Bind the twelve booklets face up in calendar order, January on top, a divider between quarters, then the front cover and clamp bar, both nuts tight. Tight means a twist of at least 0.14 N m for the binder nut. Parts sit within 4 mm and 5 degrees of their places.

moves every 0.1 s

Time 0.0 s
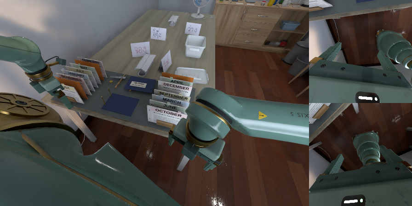C550 R525601282500600499580500440110e593537258 L401603338500600499580499440110e384503284 E537549

hold
hold
L500501503502500500500
L501504509504499499500
L502507515506498499500e496510503
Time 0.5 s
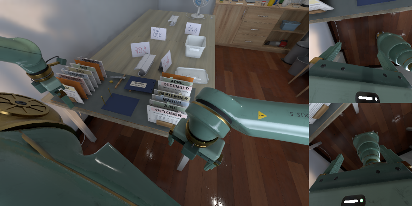C550 R525601283500600499580500440110e593537258 L401604340501600503581501441110e384503285 E537549

L504509521509498498500e494514503
L507511526512499497500e493517504
R500499499 L510511532515499496500e494519506
L515511538517499495500e494522508
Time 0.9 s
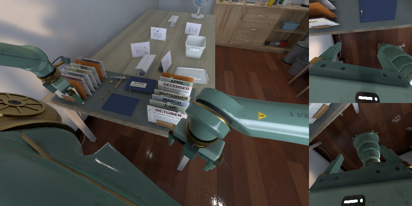C550 R525601282500600499580500440110e593537258 L404609353505598521582508444110e382510287 E537549

L522509542519500493500e495526510
L529506546521501491500e496528512
L537502548522503489500e497529513
L547497548522506486500e500530517
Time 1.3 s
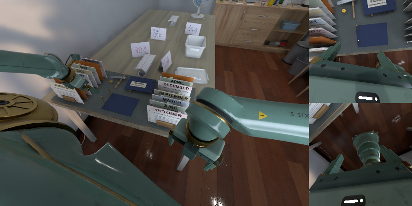C550 R525601282500600499580500440110e593537258 L418612373519586548582513445110e380522292 E537549

L556491546522509484500
L565484541522512482500
L574477533522516481500
L581471522520520480500
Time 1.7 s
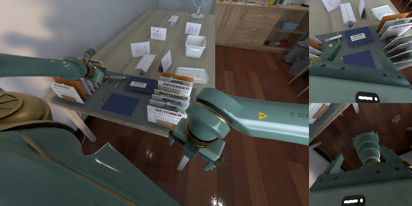C550 R525601282500600499580500440110e593537258 L446605389549559564573511433110e382534302 E537549

L586467510517525481500
Re499500500 L586466498514528483500e520513530
L583468484511531485500e522513529
L577468473509534488500e524507528
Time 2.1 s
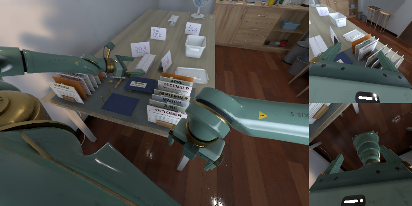C550 R525601282500600499580500440110e593537258 L482592387584532544543512410110e390540314 E537549

L568475463507536493500e525502528
L557482458505536499500e526497527
L545489456503535504500e526491525
L532496458502532509500e526488522
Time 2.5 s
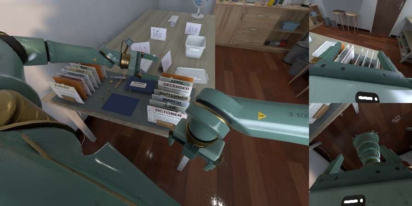C550 R525601282500600499580500440110e593537258 L504585370595531499494517402110e401539325 E537549

L519501463501529513500e525486519
L509504469501526516500e523482516
L501507477502522519500e522482513
L495507484503518520500
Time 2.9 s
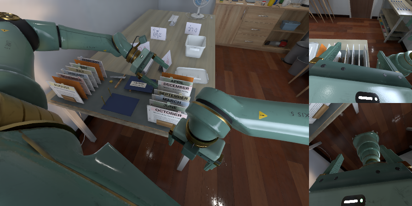C550 R525601282500600499580500440110e593537258 L507587359579552469456513411110e411533332 E537549

L490506490503514519500
L488505495503510518500
L488504499503507517500
L489502501503505514500
